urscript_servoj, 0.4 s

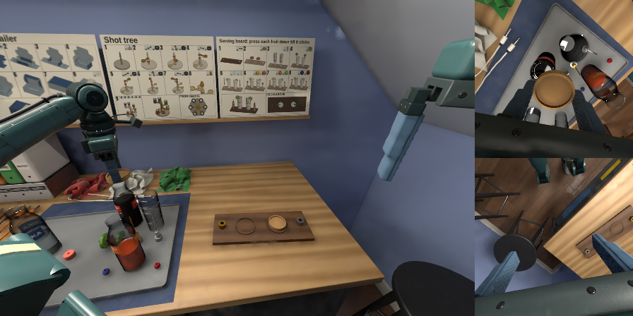R joints 120 29 -71 100 -55 115 -97, 337 -101 406, 0 0 -100, 0 100 0, 110. L joints 91 92 -71 97 92 -110 151, 340 535 233, 0 1 -100, -56 -83 0, 57. Torso joints 436. Base. Head 26 29. Camera 111 40 511, 79 38 -48, 43 -90 0
servoj([2.0934, 0.5103, -1.2453, 1.7428, -0.9634, 2.0093, -1.6900]) # right
rq_move(0) # right
servoj([1.5904, 1.6014, -1.2394, 1.6871, 1.6038, -1.9250, 2.6340]) # left
rq_move(123) # left
set_torso([0.436])
set_base([0.000, 0.000, 0.0000])
set_head([0.4497, 0.4992])

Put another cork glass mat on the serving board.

servoj([1.5913, 1.4120, -1.2404, 1.7970, 1.6511, -1.9130, 2.6796]) # left
rq_move(145) # left
set_base([0.000, 0.000, 0.0001])
